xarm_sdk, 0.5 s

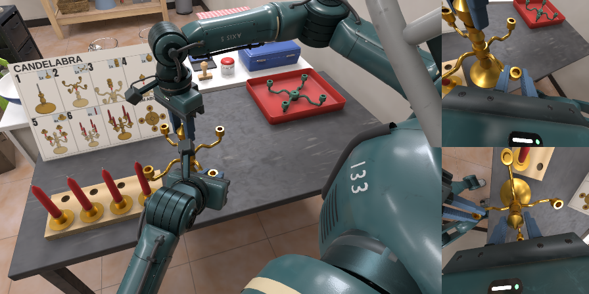R 490 32 219, 0 0 -100, 100 -1 0, 37. L 385 42 162, 38 -72 -57, -88 -47 0, 23. Base. Camera 91 284 635, 52 -48 -71, -70 -72 -3
right.set_servo_cartesian([490.3, 32.0, 218.9, -179.9, 0.2, 89.7])
right.set_gripper_position(284)
left.set_servo_cartesian([385.2, 42.0, 161.8, 179.8, -55.0, -61.8])
left.set_gripper_position(181)
base.move(0.0, 0.0, 0.0)

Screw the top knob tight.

right.set_servo_cartesian([490.3, 32.0, 219.2, -179.9, 0.2, 91.8])
right.set_gripper_position(375)
left.set_servo_cartesian([385.2, 42.1, 161.7, 179.7, -55.0, -61.7])
left.set_gripper_position(8)
